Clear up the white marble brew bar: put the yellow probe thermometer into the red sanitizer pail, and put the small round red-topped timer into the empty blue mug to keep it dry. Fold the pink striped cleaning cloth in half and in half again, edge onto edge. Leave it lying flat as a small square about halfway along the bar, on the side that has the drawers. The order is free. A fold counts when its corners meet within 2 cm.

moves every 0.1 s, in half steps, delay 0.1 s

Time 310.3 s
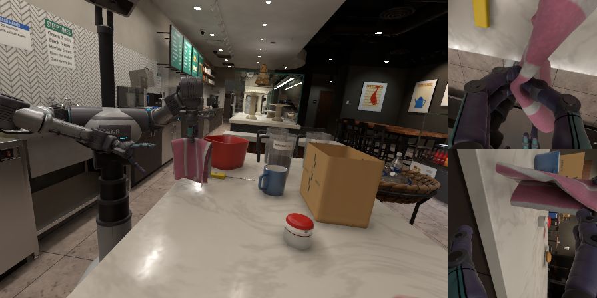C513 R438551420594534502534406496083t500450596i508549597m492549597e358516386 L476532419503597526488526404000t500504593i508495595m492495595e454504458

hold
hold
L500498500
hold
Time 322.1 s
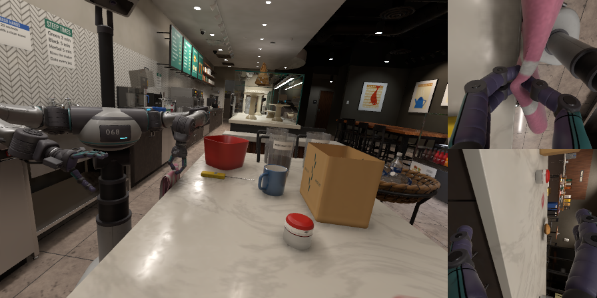C513 R424548371594534497534406495083t500450596i508549597m492549597e333516385 L463564428484599502402483512000t500504593i508495595m492495595e474517482

L546502494503500520500
L550504492503500520500
L550504492503500520500
L549504494
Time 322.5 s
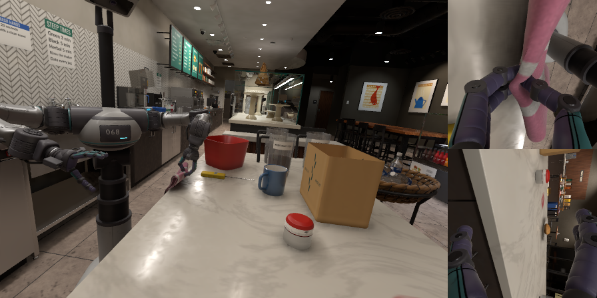C513 R424548371594534497534406495083t500450596i508549597m492549597e333516385 L472564427470595504405470512000t500504593i508495595m492495595e474521479

L548504493498500499500
L546504494499500492500i500509496
L548502493499500492500
L546504494499500492500
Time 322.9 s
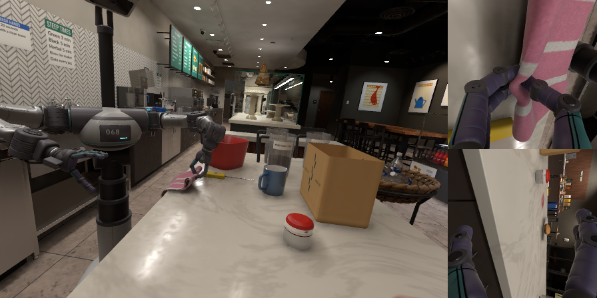C513 R424548371594534497534406495083t500450596i508549597m492549597e333516385 L483565425470595503405470512000t500504593i508495595m492495595e472522473

L545506493498500489500
L541506495499500484500
L538506496499500482500
L532506496497500483500
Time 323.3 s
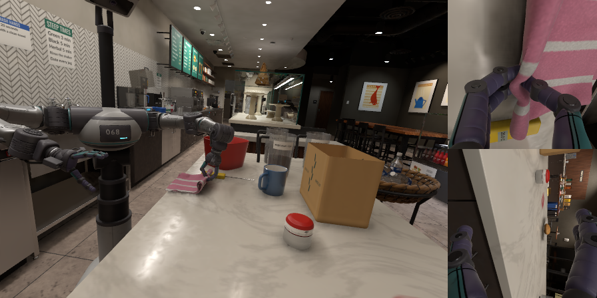C513 R424548371594534497534406495083t500450596i508549597m492549597e333516385 L492567424479598503403478512000t500504593i508495595m492495595e469524468

L525504496497500488500
L514502498
L504500498500500497500
hold
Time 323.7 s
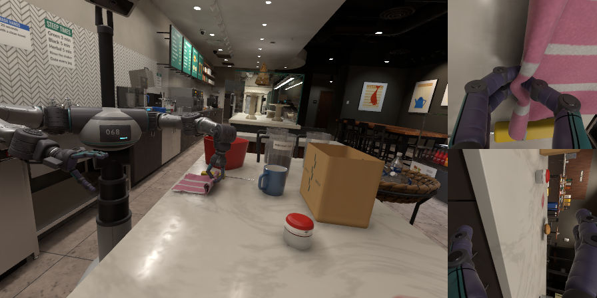C513 R424548371594534497534406495083t500450596i508549597m492549597e333516385 L496567424486599501402486512000t500504593i508495595m492495596e468524467

hold
L507504500500500493500
L516510499498500486500
L518512499496500485500
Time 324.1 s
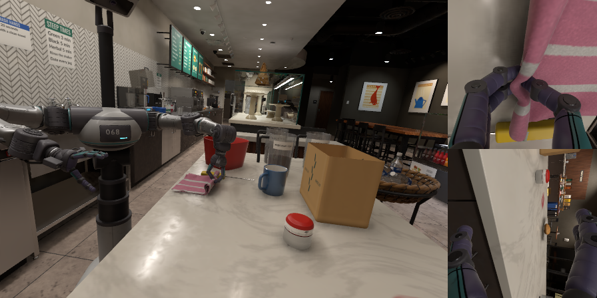C513 R424548371594534497534406495083t500450596i508549597m492549597e333516385 L498568423490599502401490512000t500504593i508495595m492495596e468524467

L517512497498500486500t500490495
L511506498500500490500
Lt500491495
Lt500494497i500506497m500506497
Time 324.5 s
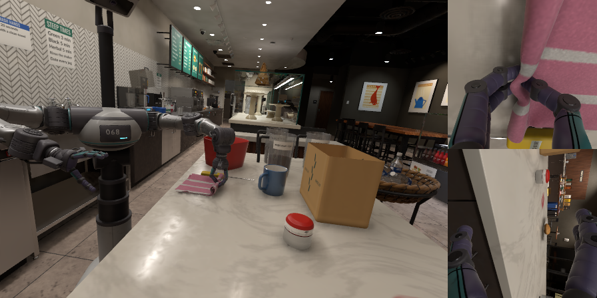C513 R424548371594534497534406495083t500450596i508549597m492549597e333516385 L501570423498600500401498513000t500504594i508495595m492495596e469524468

Lt500501501i500500501m500500499
Lt500508502i500494501m500494501
L500498500t500509502i500493501m500493501
Lt500509502i500493501m500493501
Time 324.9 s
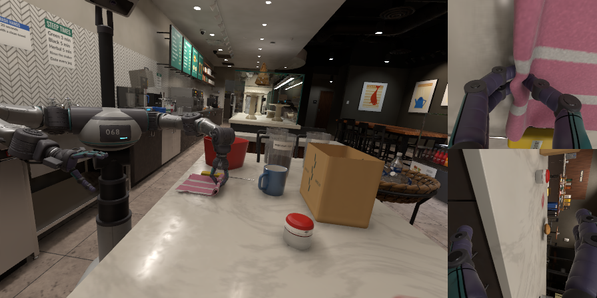C513 R424548371594534497534406495083t500450596i508549597m492549597e333516385 L501570423498600500401498512004t500507595i508492596m492492596e469524468

Lt500504501i500497501m500496501
Li500499500m500499500
Lt500501500i500498500m500498500
Lt500502500m500498500
L500498500
hold
Lt500501500i500499500m500499500
L499498502t500503500i500497500m500497500
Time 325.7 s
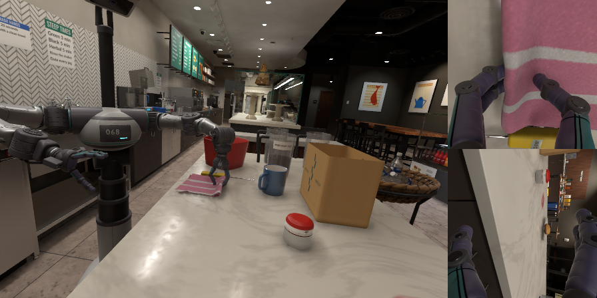C513 R424548371594534497534406495083t500450596i508549597m492549597e333516385 L501570423498600500401498512018t500515596i508486597m492486597e468524467

hold
L502498501
hold
Lt500503500i500497500m500497500
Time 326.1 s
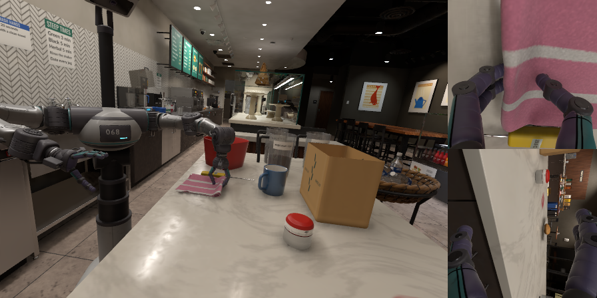C513 R424548371594534497534406495083t500450596i508549597m492549597e333516385 L501570423498600500401498512023t500518596i508483597m492483597e468524467

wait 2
L500498500
hold
Lt500501500i500499500m500499500
Lt500502500i500498500m500498500
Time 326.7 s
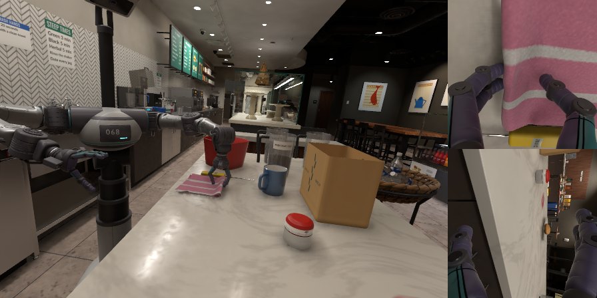C513 R424548371594534497534406495083t500450596i508549597m492549597e333516385 L501569423498600500401498512031t500521596i508480597m492480597e468524467

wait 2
L500498500
L506496499499500494500
L513494499498500489500i500499500
L521492498497500483500
L525490496497500480500t500501500m500499500
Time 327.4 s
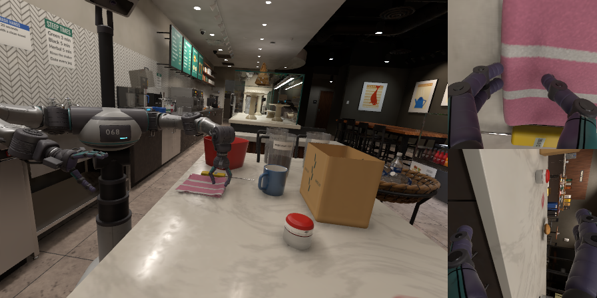C513 R424548371594534497534406495083t500450596i508549597m492549597e333516385 L502569423502600500401502513032t500522596i508479597m492479597e469524468

L527490497497500478500
L527490497497500478500i500499500
L522484497497500480500
L517476497497500483500t500501500m500499500
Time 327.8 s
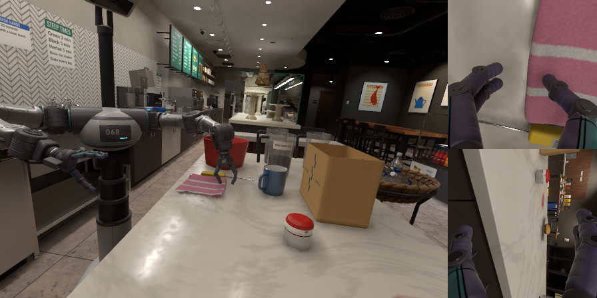C513 R424548371594534497534406495083t500450596i508549597m492549597e333516385 L509566422519598498403519512034t500523596i508478597m492478597e469521469

L508466499498500489500
L504460501499500492500i500499500m500499500
L500464500499500494500
L499470502499500494500
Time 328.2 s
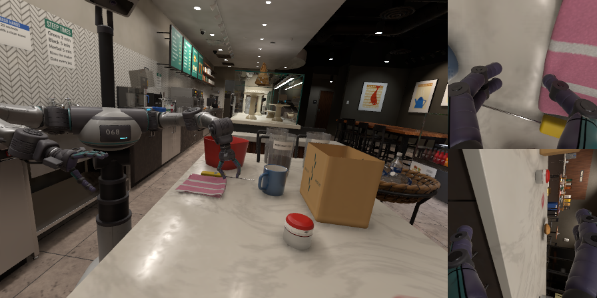C513 R424548371594534497534406495083t500450596i508549597m492549597e333516385 L511559422527596496405527512035t500523596i508477597m492477597e469517470

L499482502
hold
hold
hold
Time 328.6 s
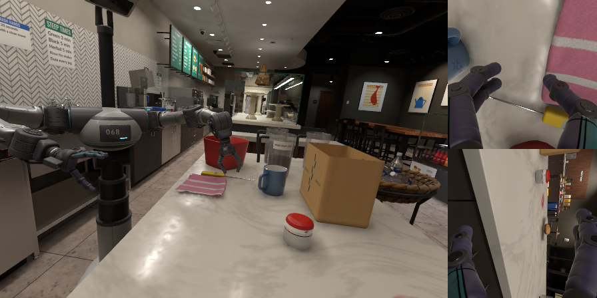C513 R424548371594534497534406495083t500450596i508549597m492549597e333516385 L511556422529596496405529512035t500524596i508477597m492477597e469516471

L476502495
L449504492
L425504490
L414506489
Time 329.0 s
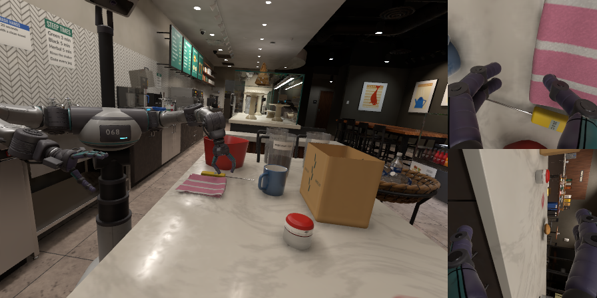C513 R424548371594534497534406495083t500450596i508549597m492549597e333516385 L501557420529596496405529512035t500524596i508477597m492477597e470514474

L421506489
L434506492500502500500
L449506492504510501500
L459506495508518499500
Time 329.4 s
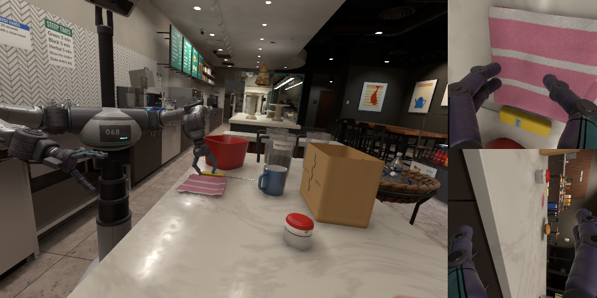C513 R424548371594534497534406495083t500450596i508549597m492549597e333516385 L487558418529596496406529515035t500524596i508477597m492477597e470511474

L464508496511526498500
L466508495513530499500
L468510496514532501500
L470512498516534499500
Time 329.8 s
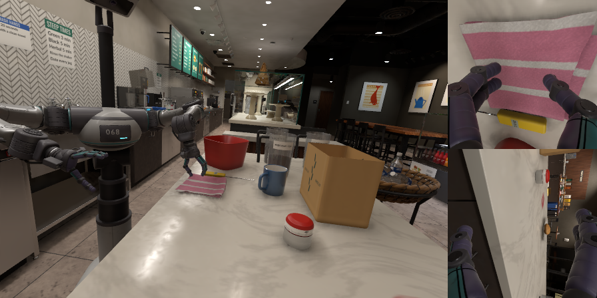C513 R424548371594534497534406495083t500450596i508549597m492549597e333516385 L480560417529596499411527537035t500524596i508477597m492477597e468511472

L472512497514534498500
L474512498514532498500
L477512498514532498500
L481512499514532498500
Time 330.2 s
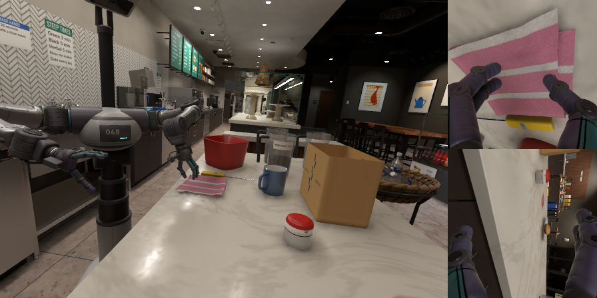C513 R424548371594534497534406495083t500450596i508549597m492549597e333516385 L474563416531595502424524560035t500524596i508477597m492477597e467511469

L484510498514532498500
L484510498514532498500
L486510499513532499500
L486510499513532499500
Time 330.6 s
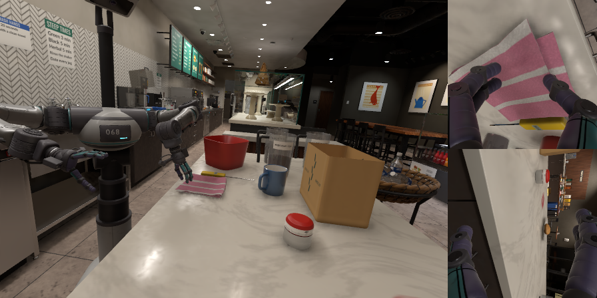C513 R424548371594534497534406495083t500450596i508549597m492549597e333516385 L471565416533594504441517579035t500524596i508477597m492477597e466512467

L486508499513528499500
L488506499511522498500
hold
hold
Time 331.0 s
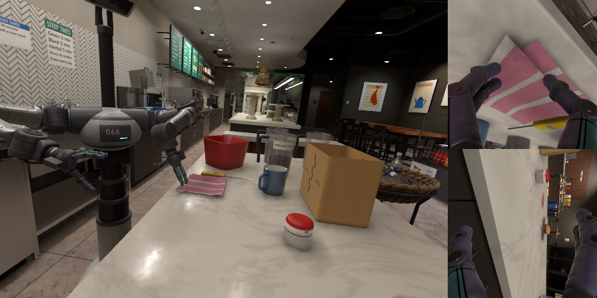C513 R424548371594534497534406495083t500450596i508549597m492549597e333516385 L469567415534594506454512588035t500524596i508477597m492477597e465512466

hold
L499512502500502500500
L499524502
L500526500
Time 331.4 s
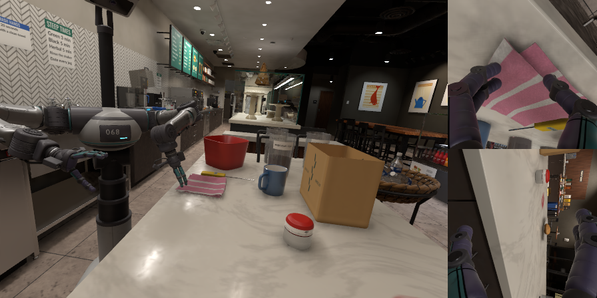C513 R424548371594534497534406495083t500450596i508549597m492549597e333516385 L468569416534594506455511588035t500524596i508477597m492477597e465513465

L501520498t500498500i500502500m500502500e504518498
L500512497497500500500t500495499i500504499m500504499
L500504497496498499500t500499500i500502500m500501500
Lt500496499i500504499m500503499
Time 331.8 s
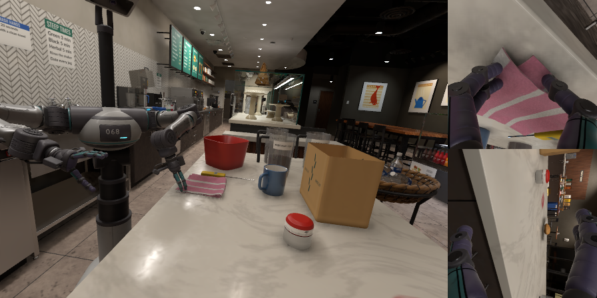C513 R424548371594534497534406495083t500450596i508549597m492549597e333516385 L468572415534594504454513588030t500521595i508479597m492480596e466516465

L502502497497496498500t500486496i500511497m500511497
L502502497497496498500t500477490i500518494m500519494
L501502496497496498500t500475488i500520493m500520493
L501500496497496498500t500484492i500516495m500515495
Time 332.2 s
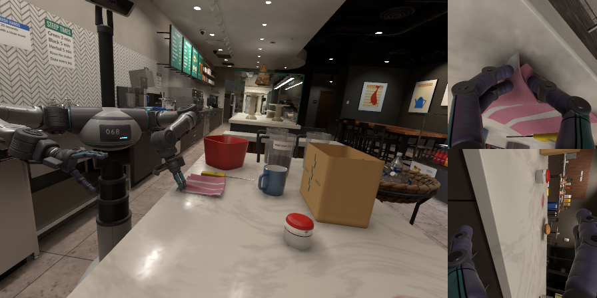C513 R424548371594534497534406495083t500450596i508549597m492549597e333516385 L469572414536593503452515586001t500504590i508492593m492492593e465516465

L501498496497494498500t500493499i500508499m500508499
L501498498495494496500t500497501i500506500m500505500
L501500498494494498500t500499501i500503500m500503500
L501500498496496499500t500500501m500502500
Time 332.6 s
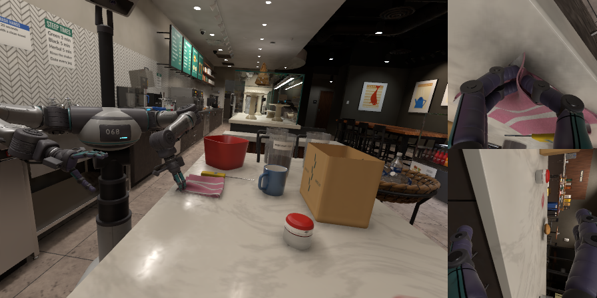C513 R424548371594534497534406495083t500450596i508549597m492549597e333516385 L469572414537593502449519584001t500505593i508493595m492493595e465516464

Lt500501501i500501500m500501500
Lt500502502i500500501m500500501
Li500499501
Lt500502501m500499501
Lt500501501
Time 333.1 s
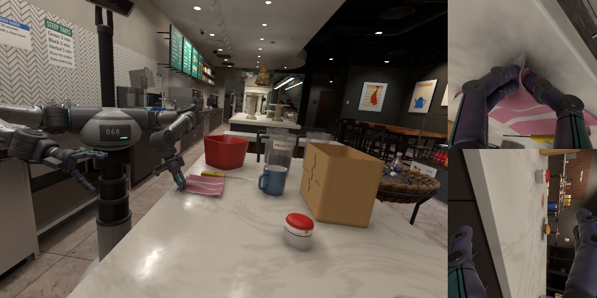C513 R424548371594534497534406495083t500450596i508549597m492549597e333516385 L469572413537593501448520583003t500507595i508493595m492493596e465516464

L500498500
L499488502t500502501i500497501m500498500
L496478502t500503501
L493470502t500507501i500493501m500494501
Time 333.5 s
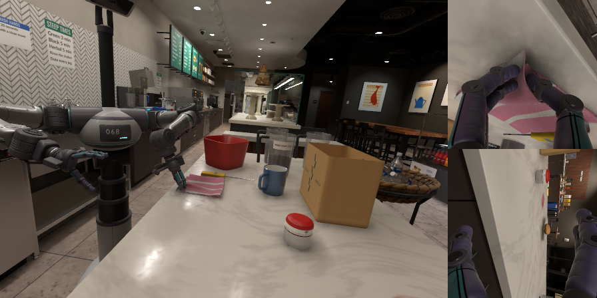C513 R424548371594534497534406495083t500450596i508549597m492549597e333516385 L469571413537593501448520583006t500509595i508492596m492491596e465515465

L489466505t500503501i500497501m500498501
L488464506t500505500i500495500m500495500
L488466506t500506500i500494500m500493500
L493478502i500494500
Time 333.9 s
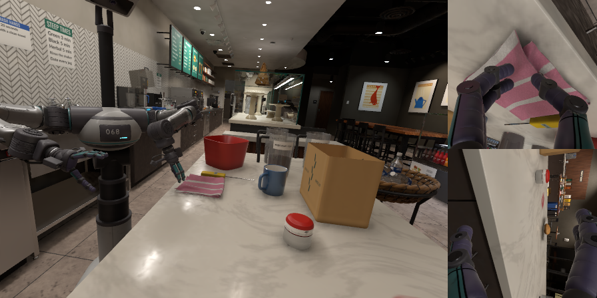C513 R424548371594534497534406495083t500450596i508549597m492549597e333516385 L467563414537593501448520583018t500515596i508486597m492486597e465511466

hold
Lm500498500
hold
L500500500500498500500t500501500i500499500m500499500
L503500500499490502500t500502500i500498500m500498500
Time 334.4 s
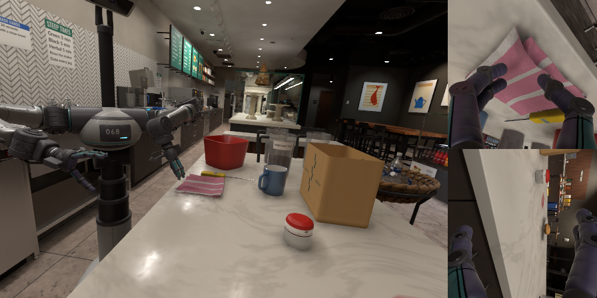C513 R424548371594534497534406495083t500450596i508549597m492549597e333516385 L466562414537593501448520583026t500519596i508482597m492482597e465510466

L507500500498482503500m500499500
L512500501494474505500t500504500i500496500m500496500
L514502501492468507500t500501500i500499500m500499500
L514502501492464507500t500504500i500496500m500496500
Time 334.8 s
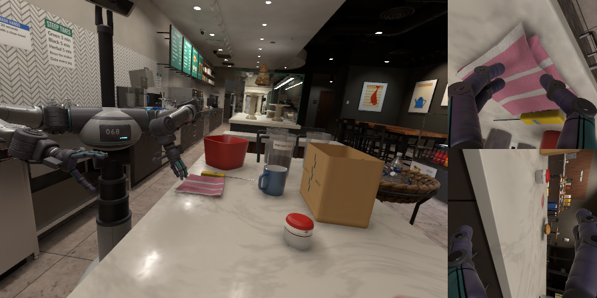C513 R424548371594534497534406495083t500450596i508549597m492549597e333516385 L468562415533594505433520572032t500522596i508479597m492479597e465511466

R500500503 L516502499492464507500t500501500i500499500m500499500
R508502513498502499500 L516502499492464507500t500504500i500495500m500495500
R516506526498504499500 L514502501492464507500t500501500i500499500m500499500
R524512538498504496500 L514500501492464507500t500504500i500496500m500496500
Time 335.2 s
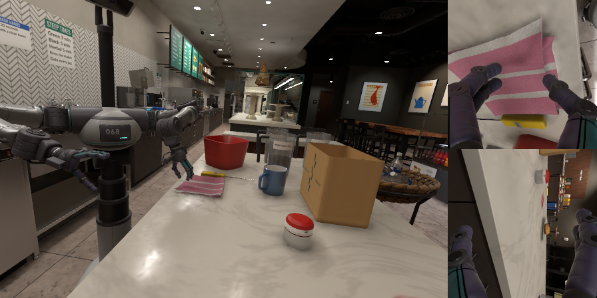C513 R426548373594534496533406496083t500450596i508549597m492549597e333516385 L471563414528596507418520553036t500524596i508477597m492477597e465512466

R529514546498504496500 L514500501492464507500t500501500i500499500m500499500
R531514550498504496500 L516502499492464507500t500505500i500496500m500496500
R529514551498504496500 L516502499492464507500t500501500i500499500m500499500
R529514551499506494500e532528494 L514502501492464507500t500504500i500496500m500496500
